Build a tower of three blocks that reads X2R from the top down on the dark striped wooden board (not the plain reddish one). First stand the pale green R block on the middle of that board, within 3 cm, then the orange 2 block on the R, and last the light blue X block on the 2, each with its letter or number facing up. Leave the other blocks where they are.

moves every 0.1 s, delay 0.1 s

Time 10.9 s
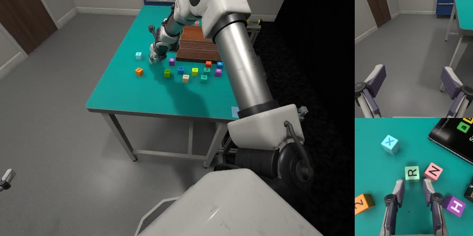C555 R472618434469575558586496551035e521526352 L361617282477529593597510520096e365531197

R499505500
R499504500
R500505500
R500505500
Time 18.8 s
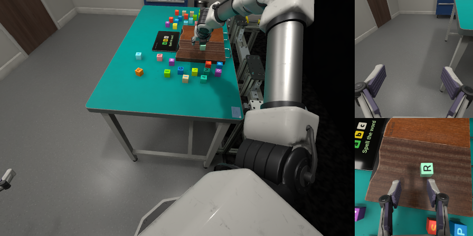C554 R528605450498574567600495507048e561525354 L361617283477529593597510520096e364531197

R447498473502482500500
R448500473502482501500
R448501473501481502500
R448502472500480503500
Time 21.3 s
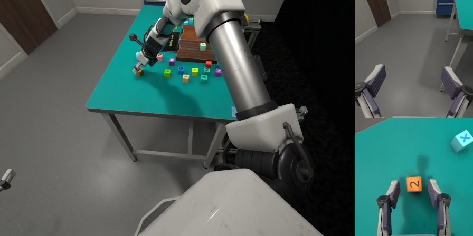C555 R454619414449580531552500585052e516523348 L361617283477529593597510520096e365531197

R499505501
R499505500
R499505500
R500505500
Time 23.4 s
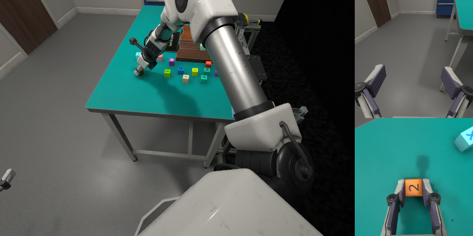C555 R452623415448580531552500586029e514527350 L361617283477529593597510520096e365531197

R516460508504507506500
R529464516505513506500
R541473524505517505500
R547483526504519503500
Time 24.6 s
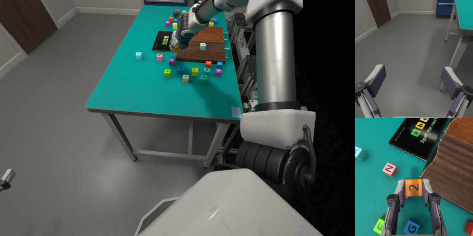C555 R502605440478574564593497536029e548518351 L361617283477529593597510520096e364531197

R558497522496519498500
R558498522495518499500
R554498521496516500500
R548499520497514501500
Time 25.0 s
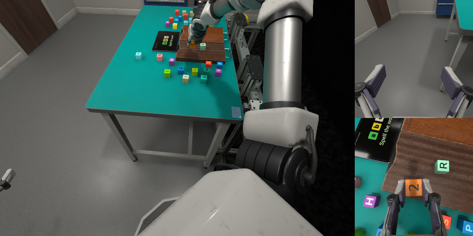C555 R524604449494578562599497513029e558522353 L361617283477529593597510520096e364531197

R538499516498511501500
R528499512499508501500
R515498506500504501500
R506498502
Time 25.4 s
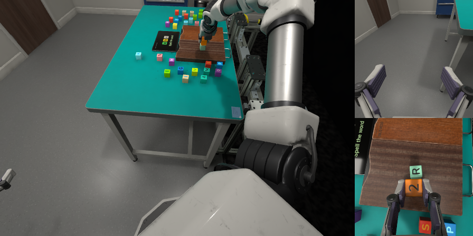C555 R538604455501580560600500499029e563527354 L361617283477530593597510520096e364531197

hold
hold
hold
R500501507
R500502515
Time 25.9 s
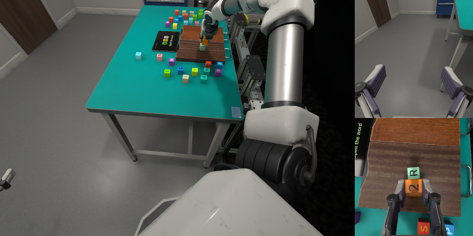C555 R538604455501580560600500499029e563528355 L361617283477530593597510520096e364531197

R500505519501499500500
R500506517
R500507512501499500500
R500508508500499500500
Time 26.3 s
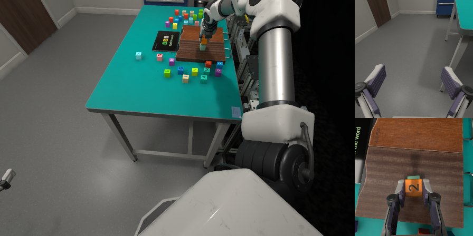C555 R538606462500580560600500500029e558533358 L361617283477530593597510520096e364531197

R500508503
R501507501
R501504499
hold
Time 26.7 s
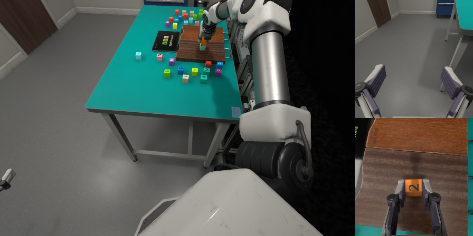C555 R538610464500580560600500501029e555536360 L361617282477530593597510520096e364531197

hold
hold
R500501498499500500523
hold
hold
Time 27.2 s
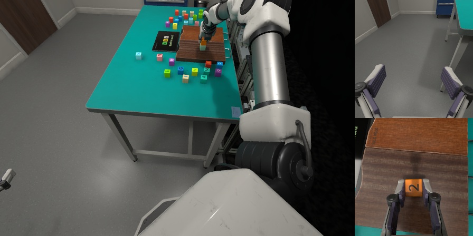C555 R538610465499580560600500501029e555537360 L361617283477529593597510520096e364531197

hold
hold
hold
R500491496
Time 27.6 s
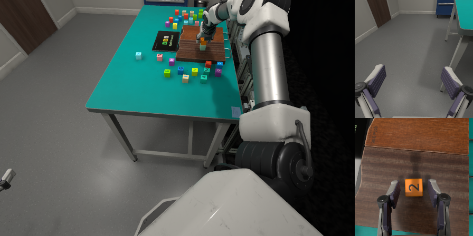C555 R538610464499580560600500501052e555537360 L361617283477530593597510520096e364531197

R499479493499501499500
R491469488498502498500
R476468482495503497500
R461476482495502497500
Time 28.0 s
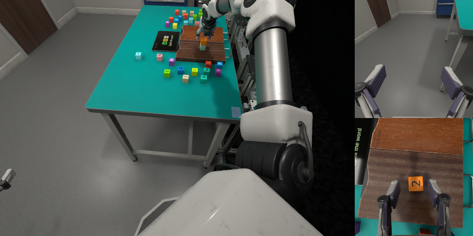C555 R537604462501581559600499500052e555533358 L361617282477529593597510520096e364531197

R451487485497502497500
R445497489500501498500
R444502491501501499500
R444504492502500500500
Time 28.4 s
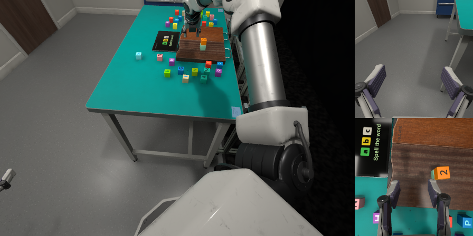C555 R517598457506583556600495497052e542527356 L361617283477530593597510521096e365531197

R445505492502500499500
R445506491503501499500
R445506491504501499500
R445506491504500500500
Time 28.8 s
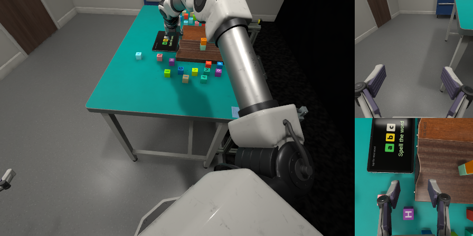C555 R495601454508581558600493495052e525530355 L361617282477530593597510521096e365531197

R446506491504500500500
R446508490505500500500
R446509489505500500500
R448511488506500500500
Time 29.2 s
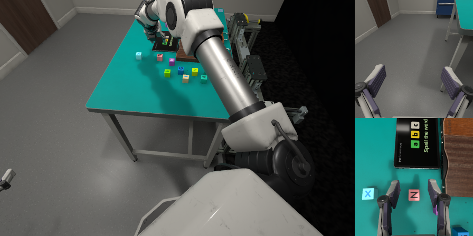C555 R473604451509577563600493494052e508536352 L361617282477530593597510521096e365531197

R449513489506500501500
R452517491506499503500
R459521496506497504500
R471523500506496505500
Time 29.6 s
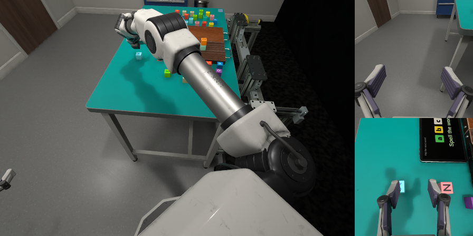C555 R453610447508573568600495494052e495548348 L361617282477530593597510521096e365531197

R484522503505497504500
R493516503503498503500
hold
hold
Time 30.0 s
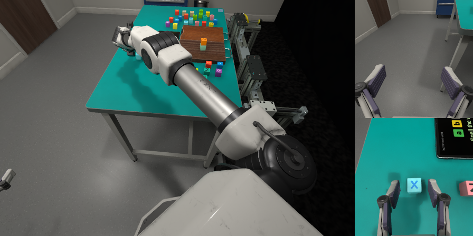C555 R446618448503569572600499497052e491559348 L361617282477530593597510521096e365531197

hold
hold
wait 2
R503500499
R504500499
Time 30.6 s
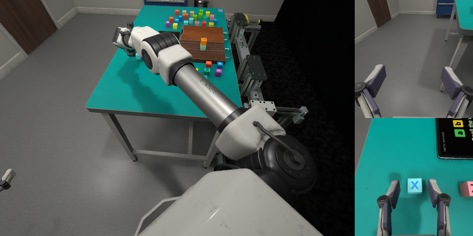C555 R446618448502569572600499498052e491559348 L361617282477529593597510520096e365531197

hold
hold
hold
R502499499
R502501499501501501500
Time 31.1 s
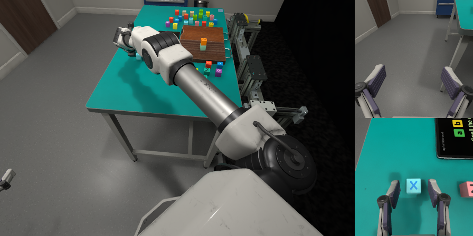C555 R446618449502569572600499497052e491559348 L361617282477529593597510520096e365531197

R502504500
R502505500
R502505501
R502504500501501500500
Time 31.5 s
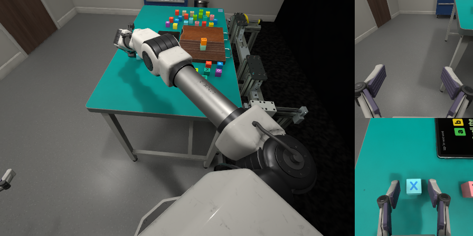C555 R446620449502568573600500497052e491561348 L361617282477529593597510520096e365531197

R502504500
R502504500
R502505500
R502505500
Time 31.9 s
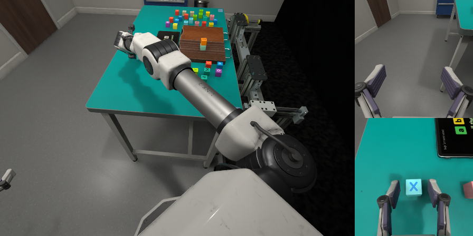C555 R446622450503568573600500496052e491564348 L361617282477529593597510520096e365531197

R502504500
hold
hold
hold
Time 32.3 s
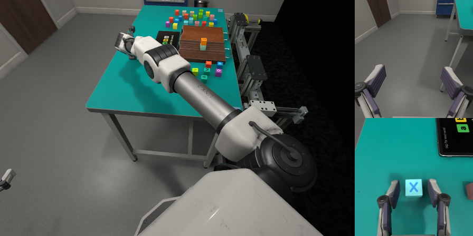C555 R446623451503568573600500496052e491568349 L361617282477529593597510520096e365531197

R502499498500500501460
R502499498500500500460
R502499498500500500460
R502499497500500500468
hold
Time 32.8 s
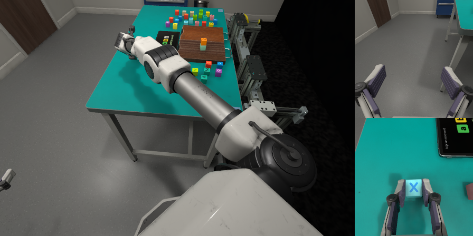C555 R446623451503568573600500496029e491568349 L361617282477529593597510520096e365531197

hold
hold
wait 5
R503484497
R506469497
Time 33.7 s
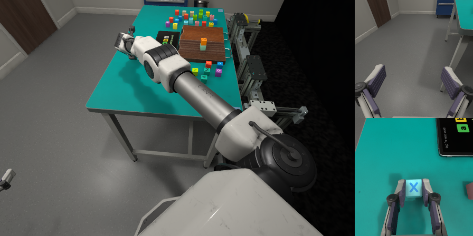C555 R446623451503568573600500496029e491568349 L361617282477529593597510520096e365531197

R519458499501500499500
R535461502500501498500
R549469505499501497500
R557477507497501497500
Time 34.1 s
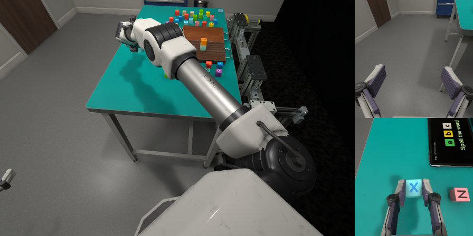C554 R452610451504567574600499496029e494551349 L361617282477529593597510520096e365531197

R560485506497500498500
R561488505497500499500 L501499500
R561491502498499500500
R561492501498498500500
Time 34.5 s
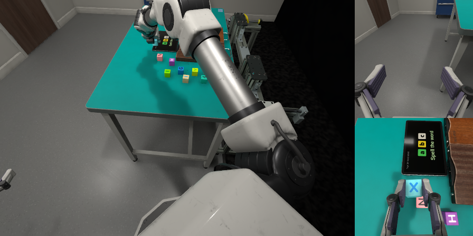C555 R474603453505569572600496496029e509535351 L361617282477529593597510520096e365531197

R561492500498498501500
R562492500498498501500
R561492499499498502500
R561493498
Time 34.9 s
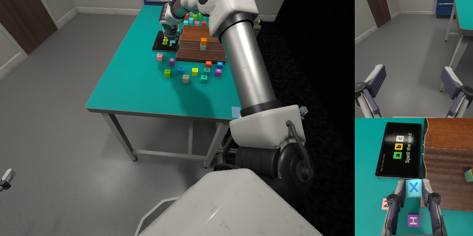C555 R498600454502571571600498499029e529525353 L361617283477529593597510520096e365531197

R561493498500499501500
R559493499501499501500
R555493500
R550494501502500500500
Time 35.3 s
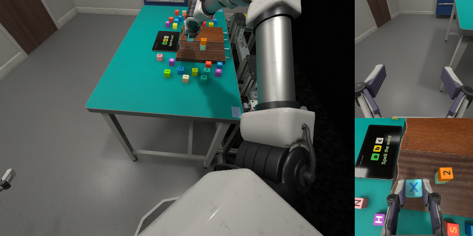C555 R521598454499571571600500502029e553522353 L361617283477529593597510520096e364531197

R539496501502501500500
R529497501503501500500
R516498500
hold
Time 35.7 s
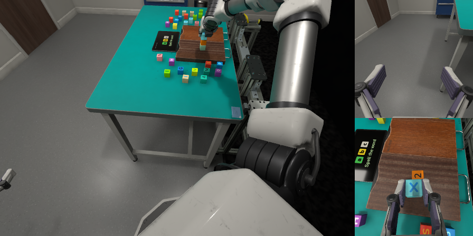C555 R537596455498569573600501502029e570524351 L361617283477529593597510520096e364531197

hold
hold
hold
hold
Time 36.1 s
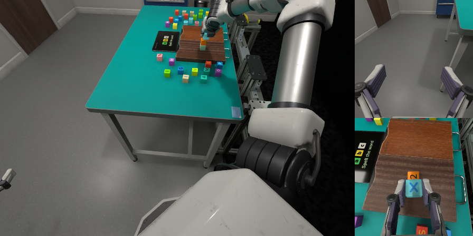C555 R539596455499568573600500501029e571525351 L361617283477530593597510520096e364531197

R499498499
hold
R499498499
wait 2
R500500507
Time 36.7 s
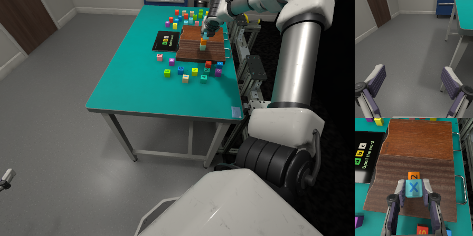C555 R538596455499568573600500501029e571524351 L361617283477530593597510520096e364531197

R499503516
R499505520
R499507518501500500500
R500508512
